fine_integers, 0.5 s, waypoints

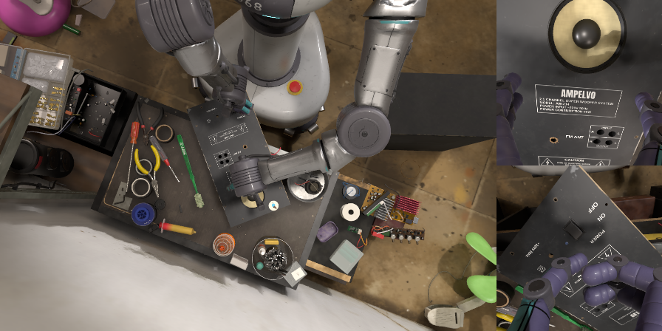R 234 -9 93, 0 0 -100, 0 100 0, 0, tips 0 0 96, 8 7 72, -8 7 72. L 379 82 66, 0 0 -100, 67 -74 0, 80, tips 0 46 96, 8 -45 97, -8 -45 97. Camera 417 100 989, -8 -3 -100, -36 93 0
23364,-915,9315,-9,-31407,-4,0,0,8,9604,760,710,7166,-760,709,7168,37903,8230,6608,-29304,-11267,3,7992,0,4623,9639,760,-4468,9740,-760,-4529,9697

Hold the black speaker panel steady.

23401,-913,8732,2,-31416,-8,0,0,43,9606,760,697,7261,-760,697,7261,37904,7997,6019,-29359,-11220,42,7972,0,4615,9644,760,-4461,9746,-760,-4522,9703
